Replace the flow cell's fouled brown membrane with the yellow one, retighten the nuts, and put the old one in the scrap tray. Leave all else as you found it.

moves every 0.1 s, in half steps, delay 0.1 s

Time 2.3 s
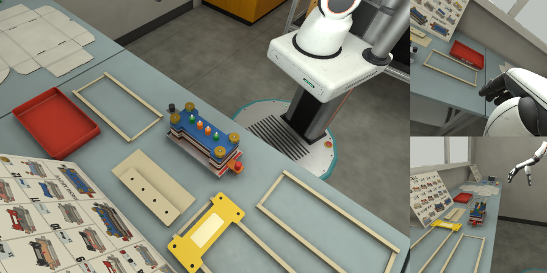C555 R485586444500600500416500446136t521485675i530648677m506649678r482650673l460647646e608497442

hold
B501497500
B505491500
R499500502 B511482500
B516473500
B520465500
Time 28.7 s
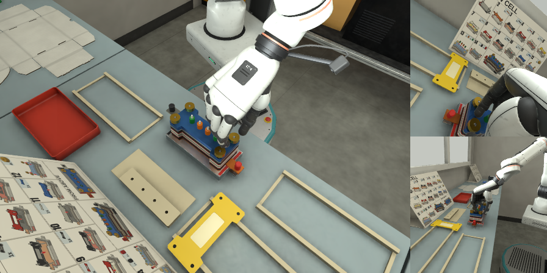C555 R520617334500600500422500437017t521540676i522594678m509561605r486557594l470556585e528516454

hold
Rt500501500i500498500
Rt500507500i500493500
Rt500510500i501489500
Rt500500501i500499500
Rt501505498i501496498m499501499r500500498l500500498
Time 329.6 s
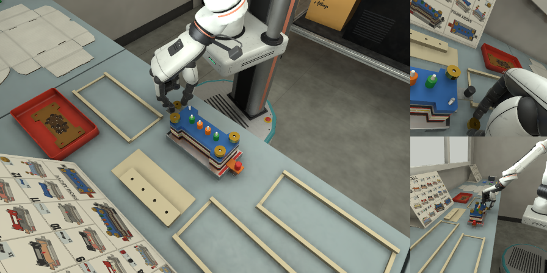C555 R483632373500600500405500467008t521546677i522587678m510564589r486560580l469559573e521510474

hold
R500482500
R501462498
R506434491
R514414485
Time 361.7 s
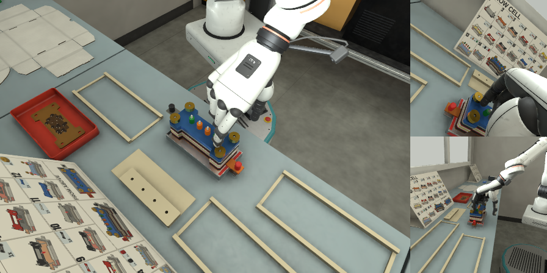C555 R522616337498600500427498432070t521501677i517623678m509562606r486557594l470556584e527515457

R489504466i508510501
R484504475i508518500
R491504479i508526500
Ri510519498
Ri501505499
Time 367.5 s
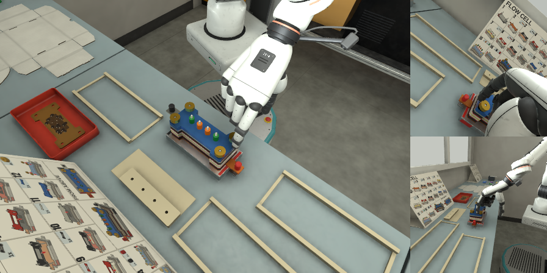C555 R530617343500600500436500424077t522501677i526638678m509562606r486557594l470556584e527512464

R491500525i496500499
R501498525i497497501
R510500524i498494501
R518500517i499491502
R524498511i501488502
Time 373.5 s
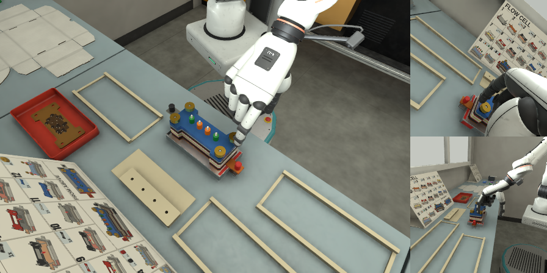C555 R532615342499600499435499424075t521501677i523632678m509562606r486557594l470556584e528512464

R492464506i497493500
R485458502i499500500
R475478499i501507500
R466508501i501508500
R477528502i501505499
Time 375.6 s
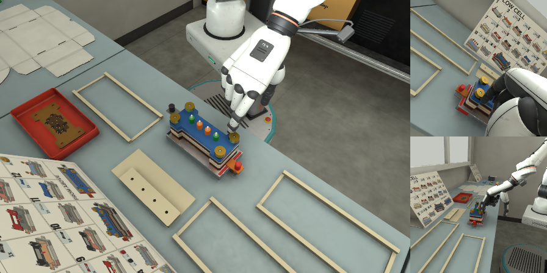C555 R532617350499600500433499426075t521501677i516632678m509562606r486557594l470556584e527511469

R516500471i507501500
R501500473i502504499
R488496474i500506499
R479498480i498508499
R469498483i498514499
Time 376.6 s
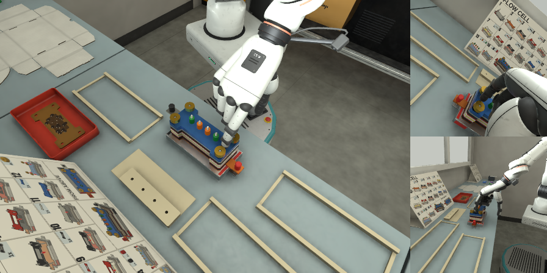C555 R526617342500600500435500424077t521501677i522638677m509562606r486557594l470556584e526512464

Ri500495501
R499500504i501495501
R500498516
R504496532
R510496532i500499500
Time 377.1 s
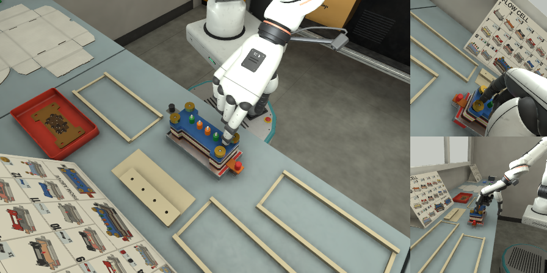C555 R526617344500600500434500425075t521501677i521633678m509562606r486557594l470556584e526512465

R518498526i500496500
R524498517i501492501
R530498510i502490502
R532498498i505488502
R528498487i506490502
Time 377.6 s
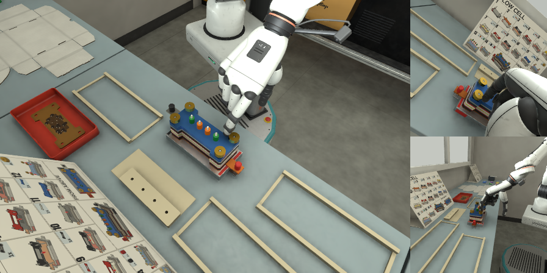C555 R530617350499600500433499426077t521501677i517636677m509562606r486557594l470556584e526511470

R521498477i507493502
R517500469i508496502
R502502469501492498500i506506501
R485498477i503508500
R475496485i501512499
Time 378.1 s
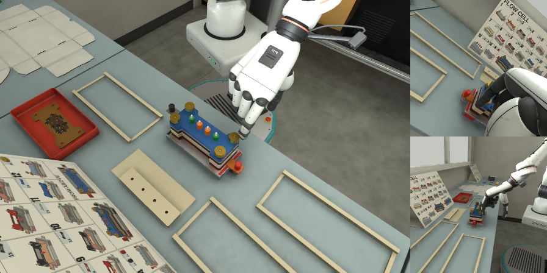C555 R535617345499600500433499426069t521501677i524620680m509562606r486557594l470556584e528512465

R472498490i500516498
R469498498i500522498
R468498510i498521497
R475498522i495513497
R491500525i495503499
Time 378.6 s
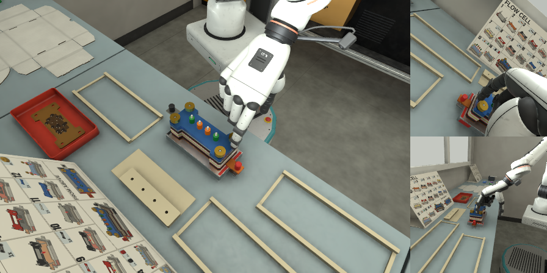C555 R529617343500600500435500424077t522501677i528638678m509562606r486557594l470556584e527512465

R504498524i496499500
R513500522i495495500
R518500517i496491501
R524498511i498487502
R526498503i502484504
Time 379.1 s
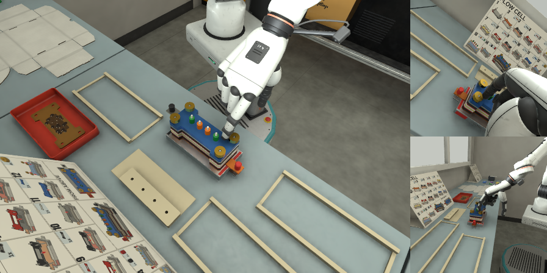C555 R529617349500600499434499425082t521501677i518646674m509562606r486557594l470556584e526511470

R527500493i505482504
R526502482i506480505
R521508477i507479504
R514506473i508476505
R501508475i509475504
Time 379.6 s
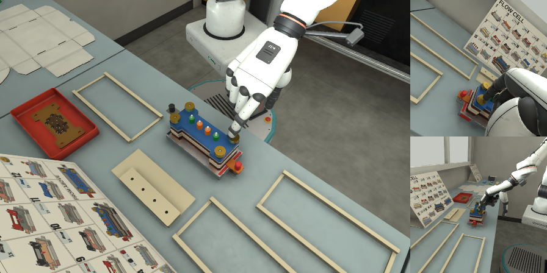C555 R533616346498600498432497427080t521501677i515643675m509562606r486557594l470556584e528512466

R486510482i508476503
R475512491i506482502
R464508503
R459500512i500501500
R467502514i498507500
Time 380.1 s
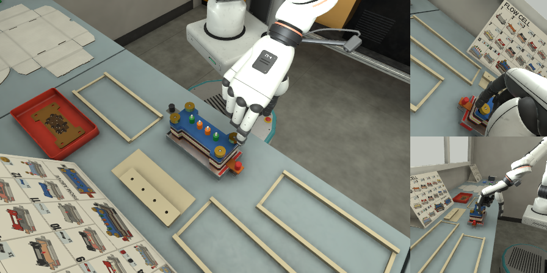C555 R530616341499600499435499424066t521501677i528614680m509562606r486557594l470556584e528513463

Ri494511499
Ri493505499
Ri495503499
Ri495502500
Ri495502500
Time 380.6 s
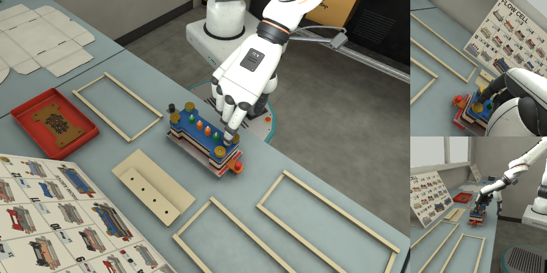C555 R526617342500600499435499424073t521501677i524629679m509562606r486557594l470556584e526512465

Ri497502500
Ri500501500
R499496502
R499492502i502501500
R499482502
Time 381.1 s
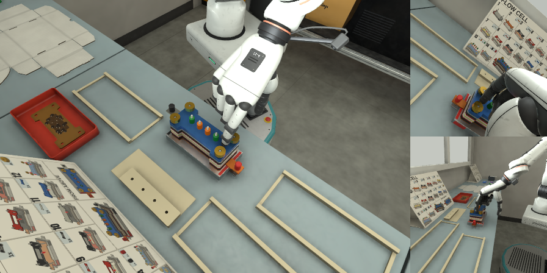C555 R526616342500600500434500425074t521501677i520631679m509562606r486557594l470556584e526512464

R498470501
R493458504
R481454509
R451462520
R423478533
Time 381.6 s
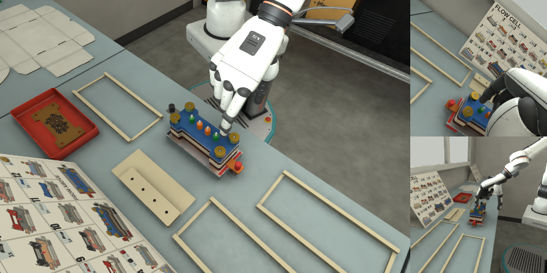C555 R523607343500600499434499425075t521501677i522632679m509562606r486557594l470556584e526511468

R406492541
R403502542
R420516534
R444526524
R472532513
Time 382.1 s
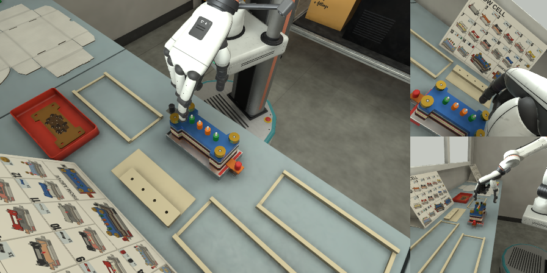C555 R500608353501600499434500425075t521501677i522632679m509562606r486557594l470556584e522510479

R492534506
R501534504
R501526502
R499514502
hold
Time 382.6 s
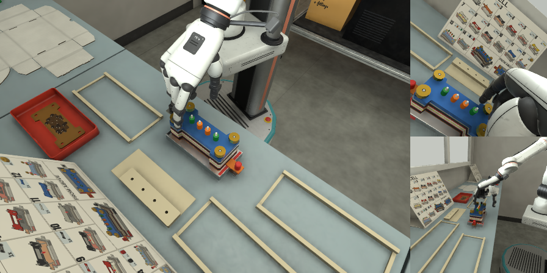C555 R498617354500600500434500425075t521501677i522632679m509562606r486557594l470556584e522510477

hold
hold
R488498507
R475496514500498500500
R472496517
R478498521
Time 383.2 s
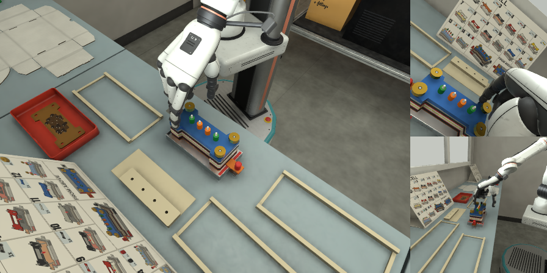C555 R495617355500600500435500424075t521501677i522633679m509562606r486557594l470556584e522510477

R485500525i498497500
R492500529i498495500
R503498528i498493500
R512500526i499491501
R521498520i501489501
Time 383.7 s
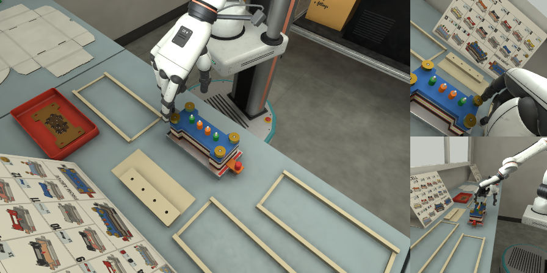C555 R492617361500600499435499424078t521501677i520639677m509562606r486557594l470556584e522509483

R527498514i503487502
R529498502i505487502
R528498489i505492502
R522500479i506498501
R513500475i504504501
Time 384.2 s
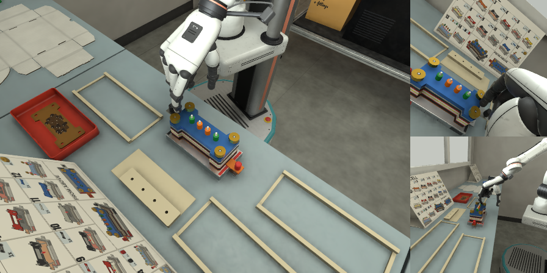C555 R497616363499600499433499425070t521501677i519622678m509562606r486557594l470556584e522509485

R498500477i502506500
R487498478i501510500
R478498483i500514499
R471498492i499514498
R470498502i498515498
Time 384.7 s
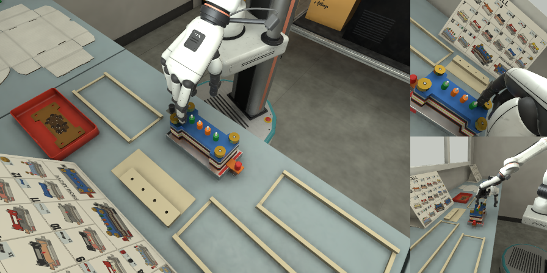C555 R497617357500600500435500424070t522501677i526623680m509562606r486557594l470556584e522510479

R473500513i498510498
R483500522i497503499
R491498525i496499499
R502496523i496495500
R510498524i497493501
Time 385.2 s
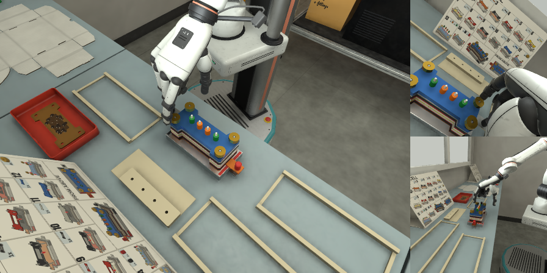C555 R492617359500600500435500424079t521501677i523641676m509562606r486557594l470556584e522509481

R519500520i499491502
R523500513i501488503
R526500503i504485503
R529502493i506484504
R528504483i507485503
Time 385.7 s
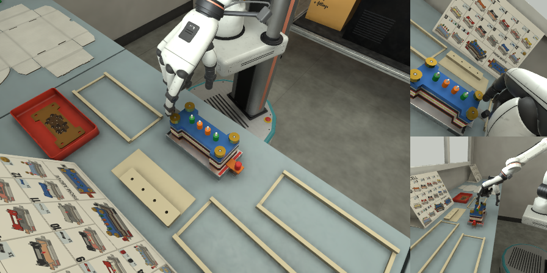C555 R495616363499600499433498426078t521501677i516639676m509562606r486557594l470556584e522509485

R524506471i507485503
R518506464i508485503
R514508458i509486503
R501510465i510484503
R481512486i507486502
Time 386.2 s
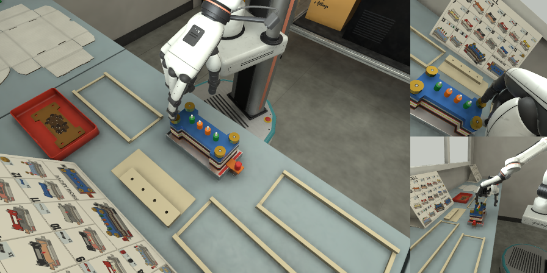C555 R497615357498600498431497427076t521501677i520634678m509562606r486557594l470556584e522510479

R466512501
R462504508i502498500
R472500511i499502500
Ri498502500
R498500506i497502500
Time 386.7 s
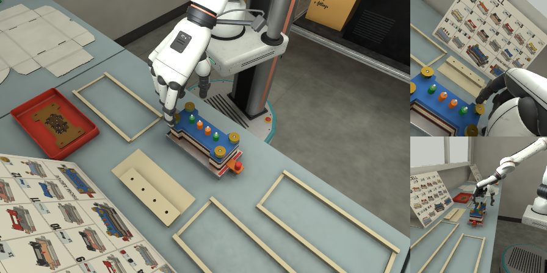C555 R491616355500600499435499424071t521501677i529625679m509562606r486557594l470556584e521510477

Ri496502499
R499496502t500501500i494502499
R501484502t500507500i495503499
R501470502t500510500
R503458503500492500500t500510500
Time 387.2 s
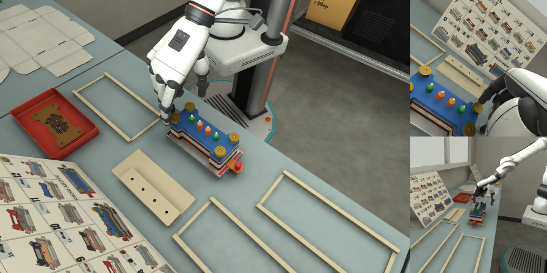C555 R490615356500600500435500424071t522503677i522629678m509562606r486557594l470556584e521510478

R509456505500482500500t500510500i500501500
R512480508500470500500t500509500
R514508510501462498500t500509500
R509526506501474498500t500509500
R503532505t500508500
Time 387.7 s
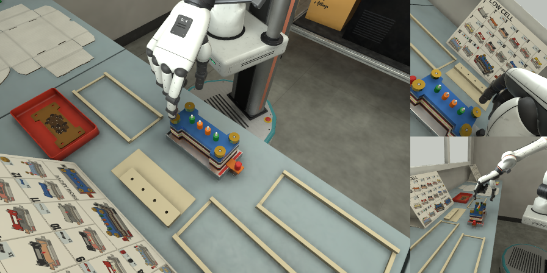C555 R493609357500600500452500412057t522519677i521631678m509562606r486557594l470556584e522509484

R499534504t500508500
R498526501498500499500t499508500
R499514502t499508500
Rt500508500
Rt500504500
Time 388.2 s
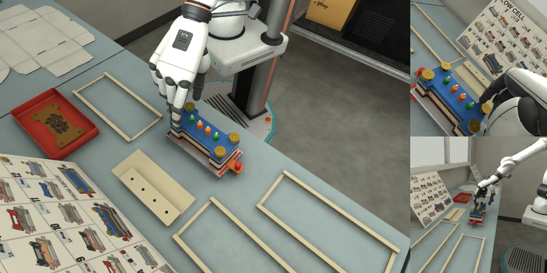C555 R493617357500600500456500410045t521531677i521632678m509562606r486557594l470556584e521509481

Rt500498499i500496500m500500499r500500499
Rt500501498i500491501m500500496r500500496l500500497
Rt501506498i501486501m500499495l501500496
Ri500487501m500500495r500500496
Rt501506499i500488500m500500495r500500496l501501496
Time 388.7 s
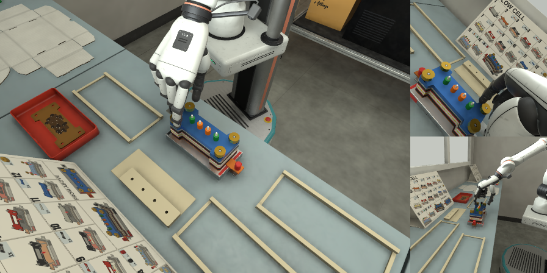C555 R493617357500600499456499410038t522536675i522629678m509562602r486557591l470556582e521509482

Rt500504499i499489500m500500496r500501496
Rt500504499i499489500m500500496r500501496l500501497
Rt500504500i499489500m500500496r500501496l500501497
Rt500504500i499490500m500500496r500501496l500501497
Rt500505499i499490499m500500496r500501496l500501497
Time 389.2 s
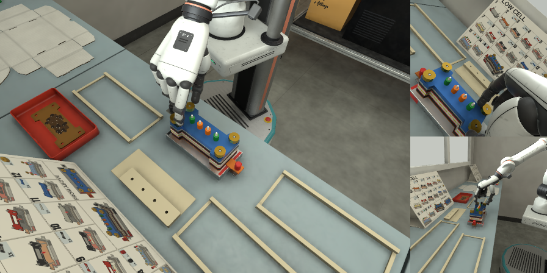C555 R494617357500600499457499410027t522543674i523621679m509562595r486558585l470558577e521509482

Rt501512497i499484499m500501497r500501497l500501497
R495498505t502518495i500478498m500501497r500502498
R493498504m500502498
Rt501524494i500482496r499502499
Rt500525493i500486496r499502499
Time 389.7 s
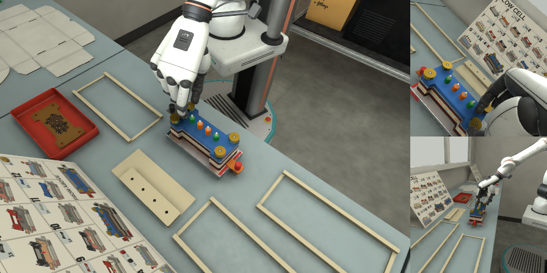C555 R494617358500600500456500410010t524549674i524598677m509563590r486560580l469559573e521509482

Rt500526493i501489497
hold
Rt500525492
hold
R493500494
R493500494500512500500
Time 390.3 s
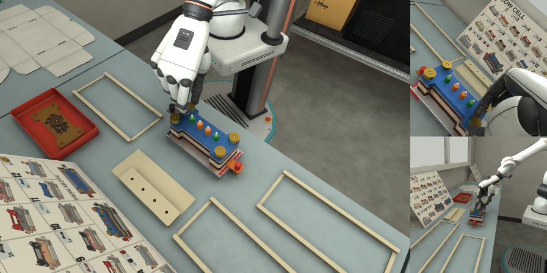C555 R494616358500600500456500410005t525552676i524592675m509564589r486561580l469559572e522509482

R493502494500530500500t500525491
R493502494499546502500
R493502496499556504500
R493502496499564504500
R491502495499574502500
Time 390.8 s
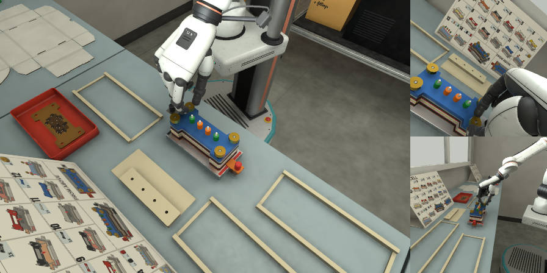C555 R494616358501600500430501429004t524552676i524592676m509564589r486561580l469559572e522510479

R491502495501586502500
R490502497503592503500
R490504499503596503500
R489504501501600502500
R491504504504598501500
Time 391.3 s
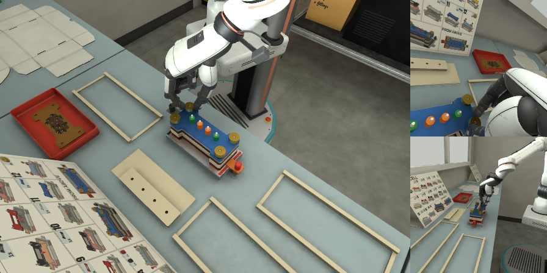C555 R495616357500600499400500502004t524553676i524591675m509564589r486561580l469559572e523514459

R490504506504590499500
R490506506504572499500t500519493i500496499
R492510506504550499500t499512496i499504501m500499501r500500501l500500501
R494512507504526501500t500514497i499500501m500499502r500499501
Rt501515496i499499500r500499502l501499502
